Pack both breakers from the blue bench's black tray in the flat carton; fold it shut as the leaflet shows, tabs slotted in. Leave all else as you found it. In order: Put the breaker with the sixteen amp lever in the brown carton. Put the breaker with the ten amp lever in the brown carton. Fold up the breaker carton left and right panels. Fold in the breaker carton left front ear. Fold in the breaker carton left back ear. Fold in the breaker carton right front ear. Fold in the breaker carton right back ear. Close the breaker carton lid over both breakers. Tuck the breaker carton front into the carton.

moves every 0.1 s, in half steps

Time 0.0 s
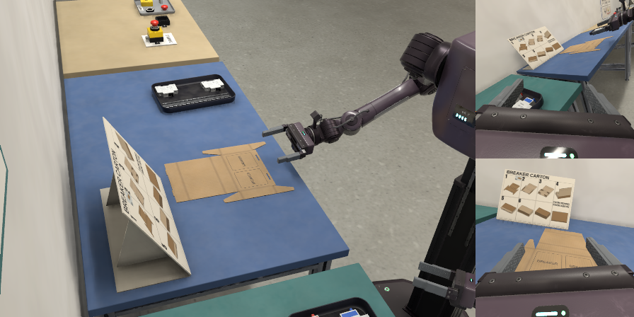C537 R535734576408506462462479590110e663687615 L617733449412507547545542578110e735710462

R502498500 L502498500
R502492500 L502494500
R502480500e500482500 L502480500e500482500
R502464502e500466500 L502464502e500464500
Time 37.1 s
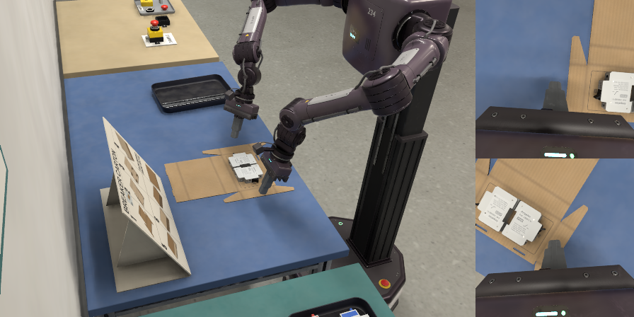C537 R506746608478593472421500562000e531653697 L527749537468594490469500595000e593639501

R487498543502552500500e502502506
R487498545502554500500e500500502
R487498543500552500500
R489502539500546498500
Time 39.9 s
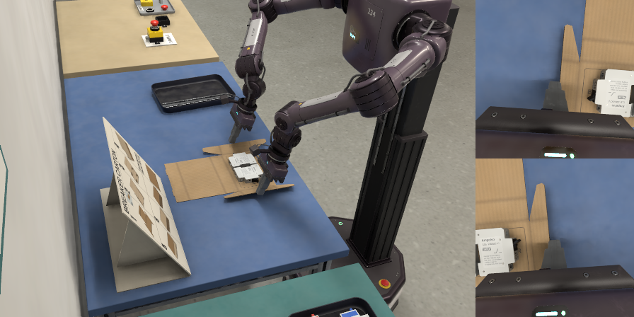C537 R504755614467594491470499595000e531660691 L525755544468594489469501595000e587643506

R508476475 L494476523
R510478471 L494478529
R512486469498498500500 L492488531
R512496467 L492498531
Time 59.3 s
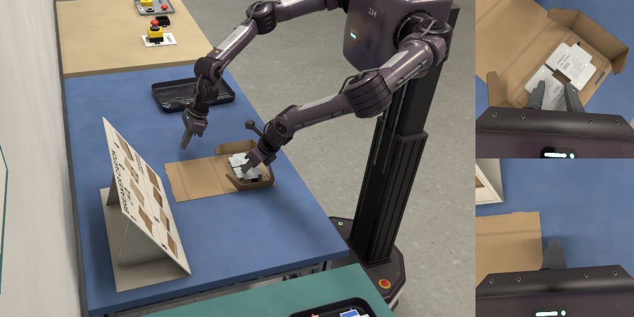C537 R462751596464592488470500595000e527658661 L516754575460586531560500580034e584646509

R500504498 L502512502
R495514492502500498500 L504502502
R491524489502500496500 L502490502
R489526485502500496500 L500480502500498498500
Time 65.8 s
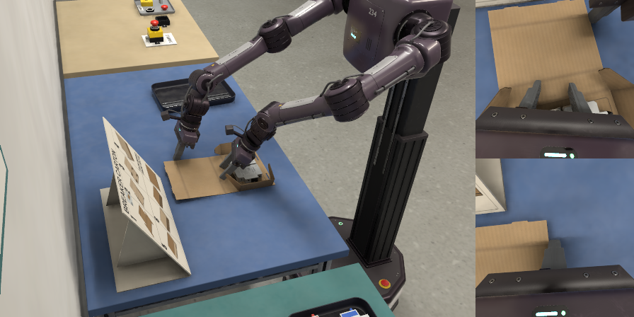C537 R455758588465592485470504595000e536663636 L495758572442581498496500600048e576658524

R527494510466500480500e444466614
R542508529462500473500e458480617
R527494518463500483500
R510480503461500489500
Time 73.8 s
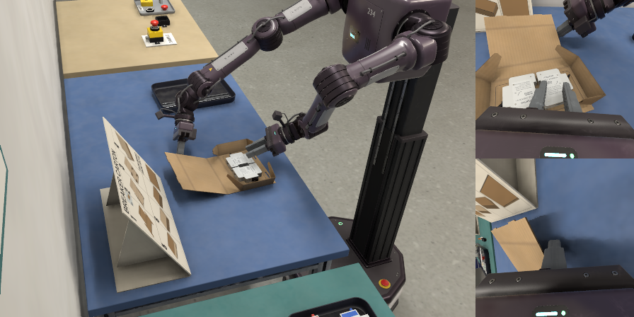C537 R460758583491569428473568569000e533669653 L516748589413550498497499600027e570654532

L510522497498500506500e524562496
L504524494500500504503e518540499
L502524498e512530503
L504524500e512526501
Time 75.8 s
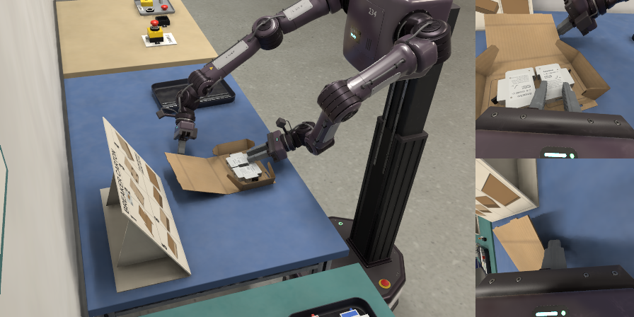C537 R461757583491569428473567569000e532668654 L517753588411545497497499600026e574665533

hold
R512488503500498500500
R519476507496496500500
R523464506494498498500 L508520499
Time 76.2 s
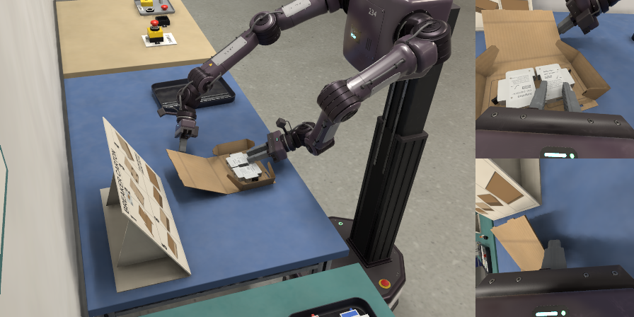C537 R462754584492568428472568568000e530666661 L517753588411545498497499600026e574665533

R523460506492500497500
R525460506490498497500
R527466506492498497500
R529468508492500495500
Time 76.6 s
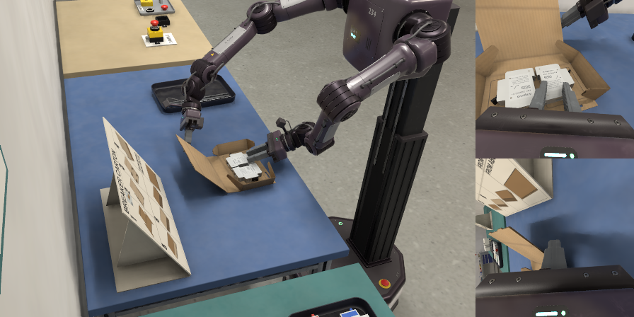C537 R467747586494564424473573563000e528662675 L517753588411545497497499600026e574665533

R531466510492500495500
R533470512492500497500
R535474511492500499500
R537478511494498496500
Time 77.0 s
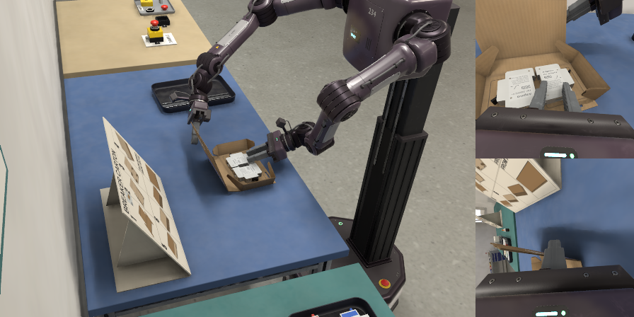C537 R474740589495559420475577559000e530660687 L517753588411545497497499600026e574665533

R537480511494498496500
R539484511494500498500
R541490511496500498500
R541494513496500496500
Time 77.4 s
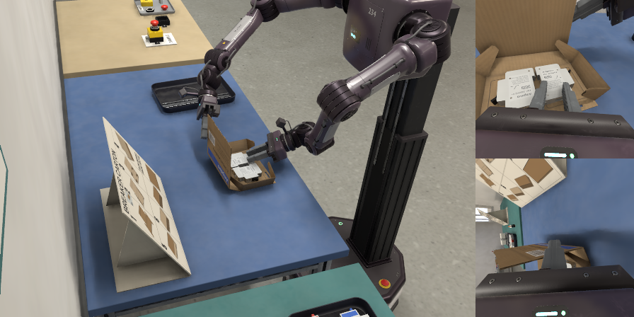C537 R482737592496556417477580556000e533660696 L517753588411545497497499600026e574665533

R543498513496500496500
R543502513
R543506513500498500500
R541512511504498502500
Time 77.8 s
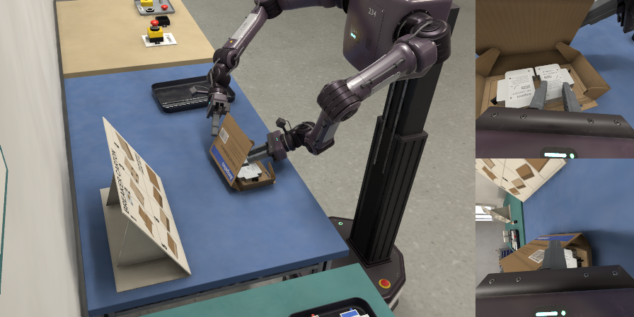C537 R491736595496555416477581554000e536660704 L517753588411545497497499600026e574665533

R541516511508498501500
R537518507510500503500
R528520504512500503500
R518514501510498501500
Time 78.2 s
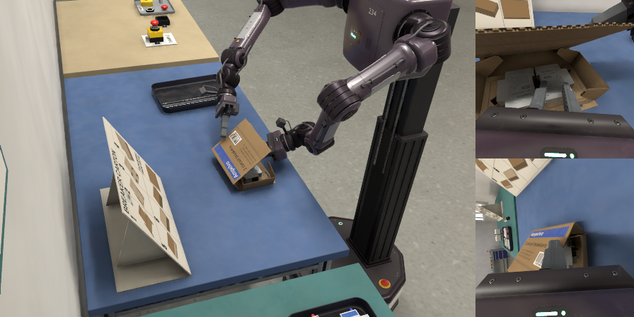C537 R497740598494560420475577559000e538659707 L517753589411545497497499600026e574665533

R508508499
hold
hold
R502504498
L510518497
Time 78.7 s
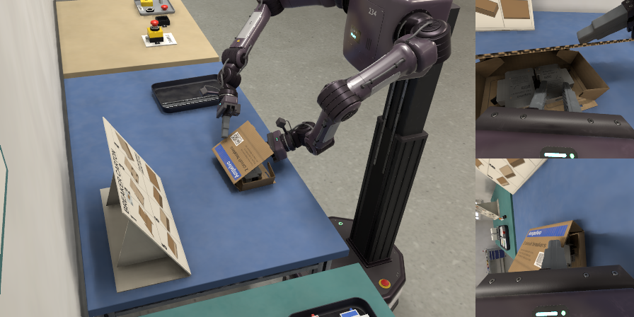C537 R498740598495561421475575560000e538659707 L517753589411545497497499600026e574665533

L510508499499500492500
L512498499499498492500e514508479
L520486499502496496500e516510479
L534474496506492498500e513508483
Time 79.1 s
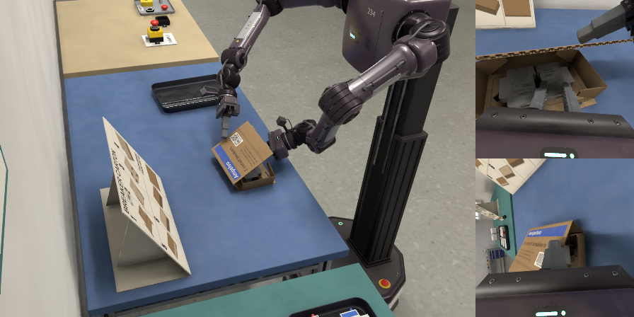C537 R498740598495561421475576560000e538659707 L519752588412547496495499600026e575666531

L556470492514484497500e507506491
L569470487522476496500e512520499
L566476475528470496500e520532499
L555482462532464496504e524532494
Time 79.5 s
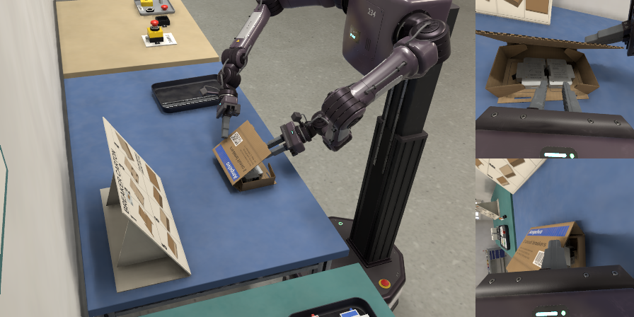C537 R498740597495561421475576560000e538659707 L532746585415551489478484596026e578669530

L541488457534462496500e517516489
L531492456536462495500e512494479
L529492454534460496500e510486471
L531492456534460496500e514486469
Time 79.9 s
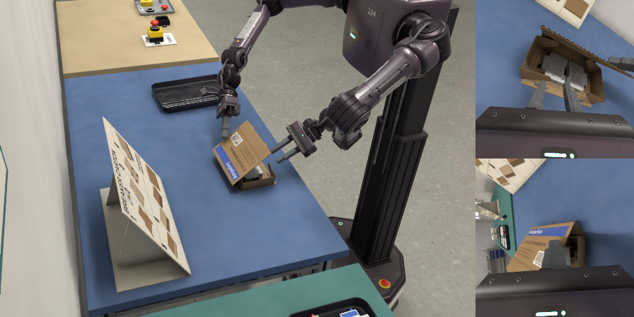C537 R498740597495561421475576560000e538658707 L539744575421558480451462579030e580669526

L533490459534462498500e515486465
L531488460532462498509e534496449
L525488460534462496500e581516424
L521486462534462496508e622538411
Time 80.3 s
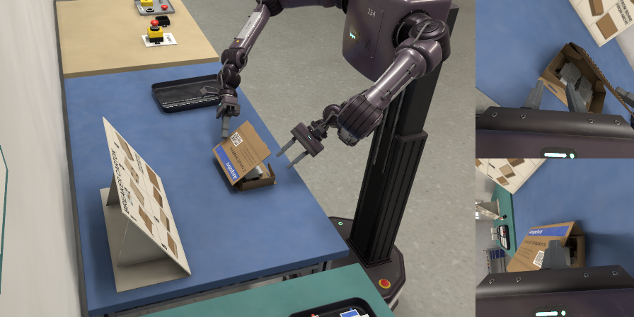C537 R498740597495561421475576560000e538659707 L545742566430566474431447549039e588668515

L519484460532464496500e647546421
L517486461532466498507e656542440
L513488465528470498500e644532463
L510490473522476498500e623526483
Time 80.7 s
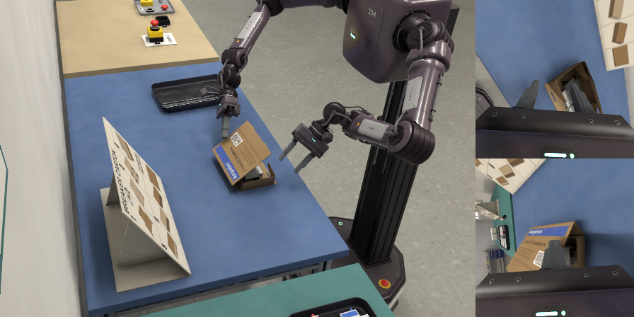C537 R498740597495562421475575561000e538659707 L548740559438574473421441519054e619676502

L506490477520478499503e610528500
L505492484518482499500e595532513
L505492486514486499500
R510504503502500502500 L501488490512488499500
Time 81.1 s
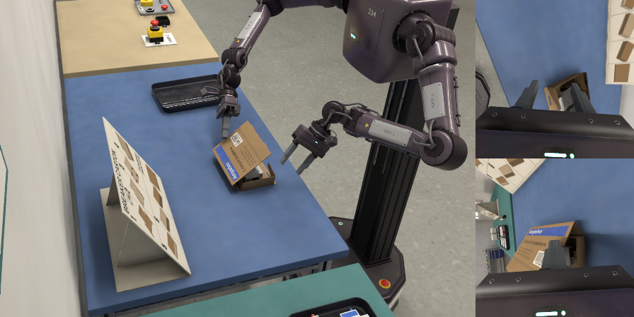C537 R498740597495562421475575561000e538659707 L549738553444579475419442496057e639681504

R518508505506500504500 L498484496510488499500
R525512508508500503500 L496482500508488499500
R525516508506500502500 L492482501510488499500
R523518506506500502500 L492482501510488499500
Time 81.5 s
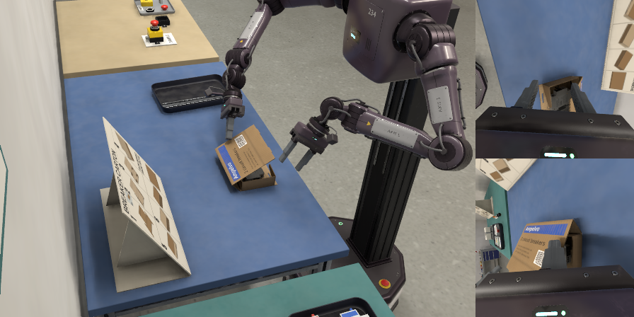C537 R502743599494565424473572564000e539659708 L548735553447582477419443485057e647688512

R518518505506500502500 L496482500510488499500
R516516505506500502500 L492482501510490499500
R516516505506500504500 L492484503510490499500
R517518507506500502500 L491484511508490499500
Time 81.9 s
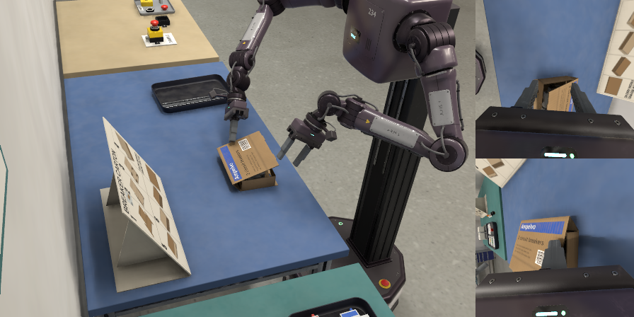C537 R505745599492567426472569566000e539659709 L546731553450584479420446473057e651695521

R519522507508500499500 L487486519508490499500
R517522507 L479492538506494498500
L472496560504496498500
L465496575502498498500
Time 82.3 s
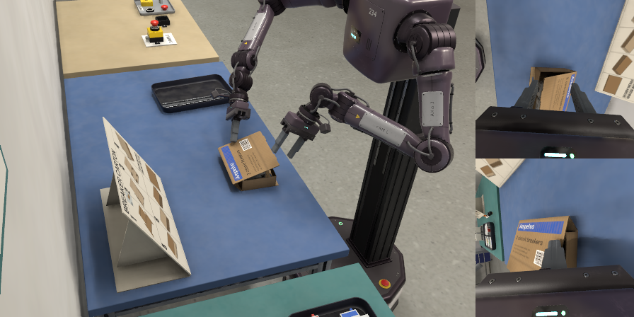C537 R506745600490568427471568568000e539659709 L542729561452585480421448467057e639697522

L462498583
L464498585502500498500
R513520507506498498500 L468496581
L475496566502502498500
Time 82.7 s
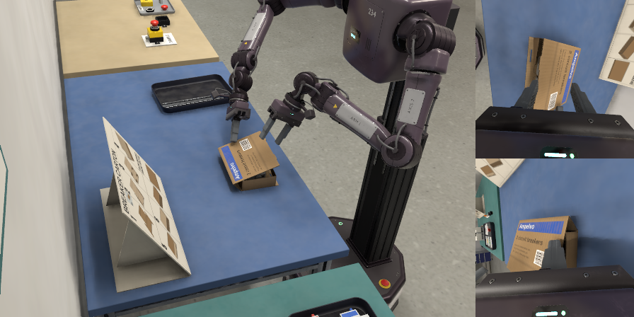C537 R506745600491568427471568567000e539659709 L533729579453586480421449466057e619699527

L483498545
L492498523
L498498506
hold
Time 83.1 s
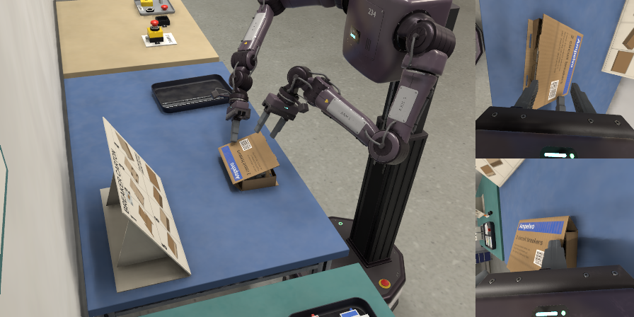C537 R506745600491568427471568567000e539659709 L530729585454587481420450467057e614699532

hold
hold
hold
hold
L502500496
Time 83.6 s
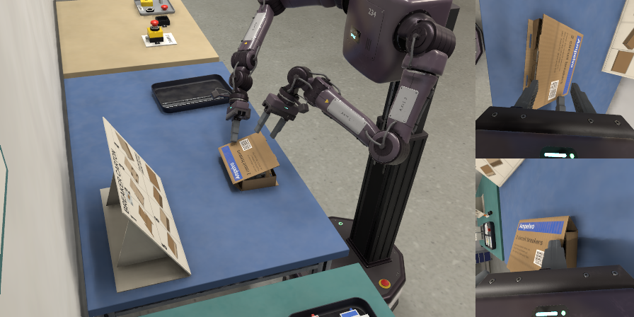C537 R506745600491568427471568567000e539659709 L530729585454587481420450467057e614699532

hold
hold
hold
L502500500496506500500
L504500500492514503497
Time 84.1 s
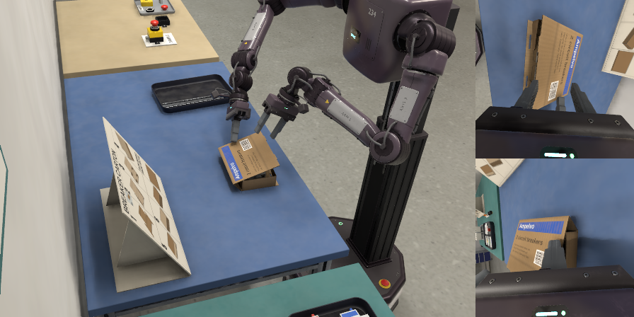C537 R506745600491568427471568567000e539659709 L530729585453586481420450469057e615699531

L506500498486526503507
L508498497480536503505
L508498497478542506500
L508498497476544506505
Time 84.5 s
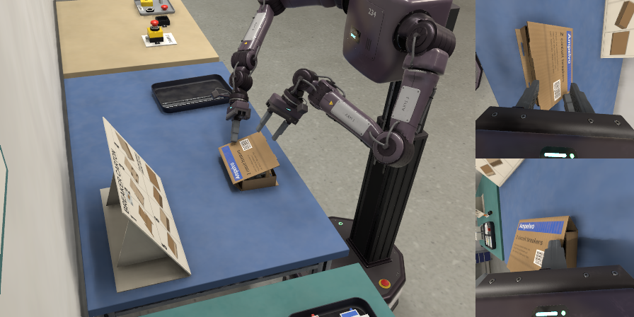C537 R506746600491568427471568567000e539659709 L531729584446582482417445497054e615696525

L510500499476544504500
L508500497476544504500
L510500497476544506500
L510500497476544506495
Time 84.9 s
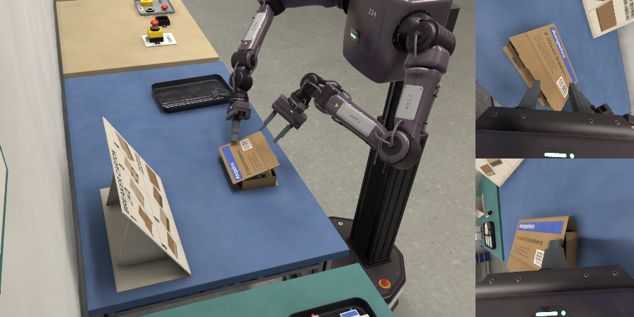C537 R506746600491568427471568567000e539659709 L533729584438577486424445535049e615690516

L510500499476546504500
R510520505 L510500499474546504500
L510500499476544506500
L510500499476544506495
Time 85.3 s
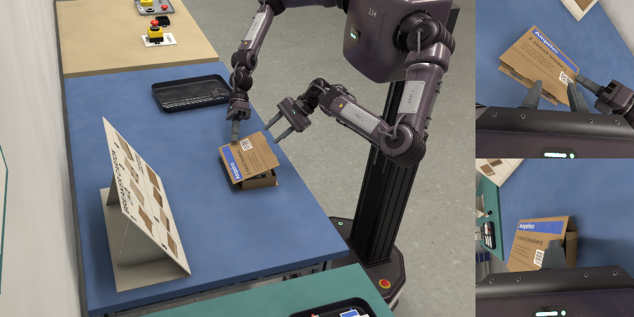C537 R506746600491568427471568568000e539659709 L534728584432573495444453568044e613680508

L512502499476544504500
L512502497476544504500
L512502499476544506500
L512502501476544506495e494458478
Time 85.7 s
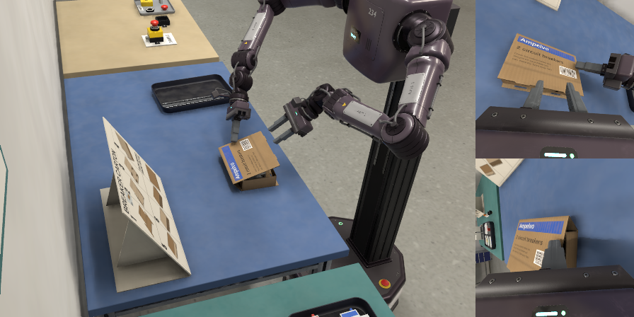C537 R506746600491568428471568568000e539659709 L536728584429570505473467590039e609668501

L512502499474544504500
L514502499474546504497
L514502499476544506500
L514508501477540508500
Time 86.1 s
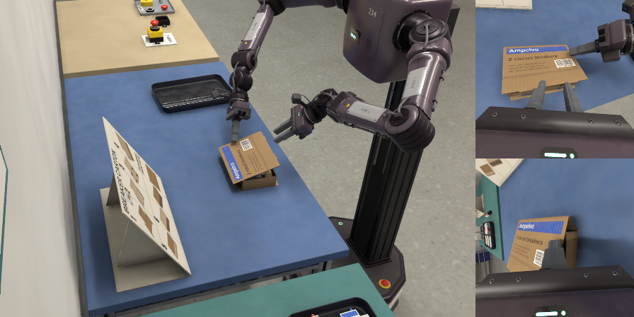C537 R506746600491568428471568568000e539659709 L538729584430570515507485599031e610661497

L516524501481526511500
L520538501487508515500e491526515
L520546501489498519500e490556531
L512554499495486520503e490582549
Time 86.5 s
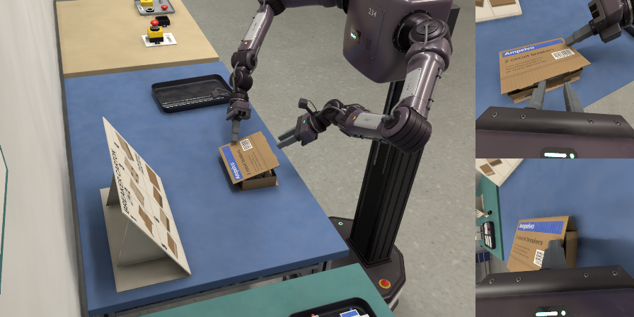C537 R506746600491568428471568568000e539659709 L542736585425564515518498598031e609666500

L502558500502476524500e491596565
L484560501502478524500e487584569
L462558505502486524500
L454552507501494516503
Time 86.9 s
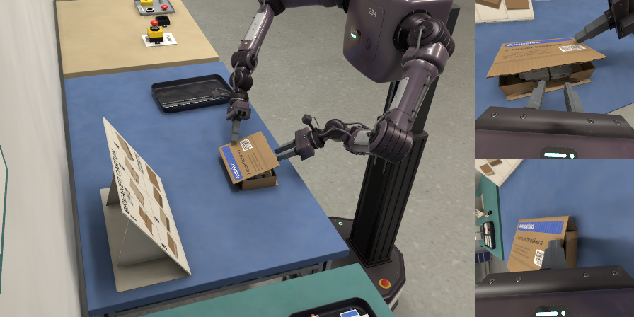C537 R506746600491568428471568568000e539659709 L538749585414550504505500600034e606683514

L460544505501498508495
L474532502
L490526499
L496520498
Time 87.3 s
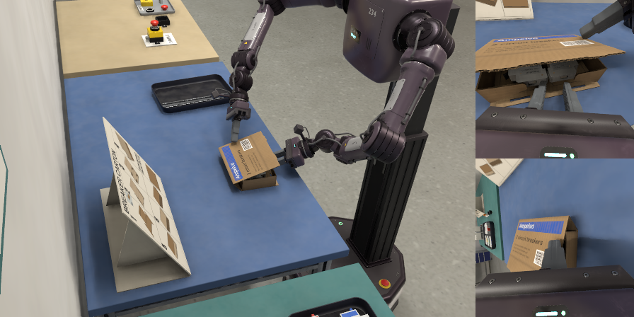C537 R506746600491568428471568568000e539659709 L532757586412547504504500600029e604686519

L496518498
L500520496
hold
hold
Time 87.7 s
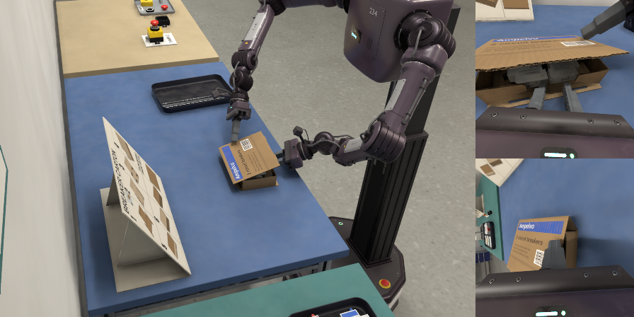C537 R506745600491568428471568568000e539659709 L531757585411545504504499600029e604687519

R510516505
R512510505
R516508505
R521508507
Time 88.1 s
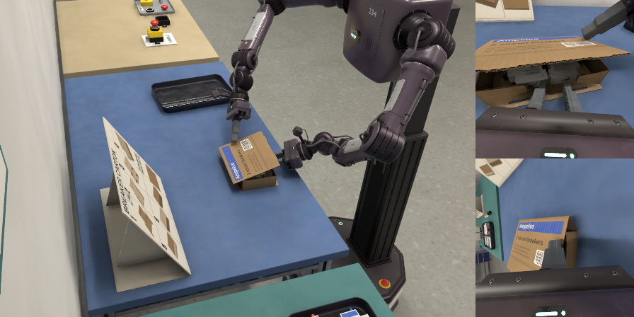C537 R506745600490569428471567568000e539659709 L530757585411544504504499600029e604687520

R525510506
R527510506
hold
hold
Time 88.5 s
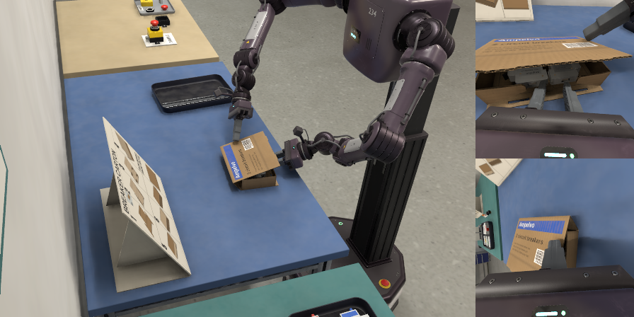C537 R508745601490569428471567569000e540659710 L531757586411545504504499600029e604687519

hold
hold
R512504501500504496500
R508496501498510494500
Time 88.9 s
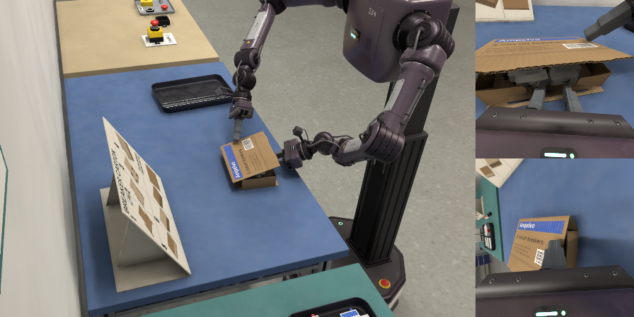C537 R508745601488568428474568569000e540659711 L530757586411544504504499600029e604687520

R498486502491516493500
R486476501487518491500
R470470496483508489500
R463476493481496487500
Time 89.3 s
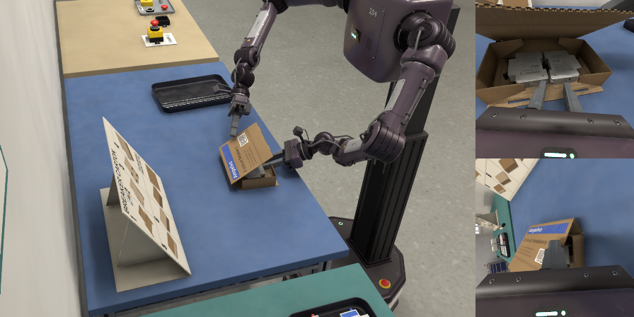C537 R504740601487561422484576563000e542659713 L531757586410544504504499600029e604687520

R459484491483490487500
R459492491487488487500
R459502489493490490500
R461508489498492494500
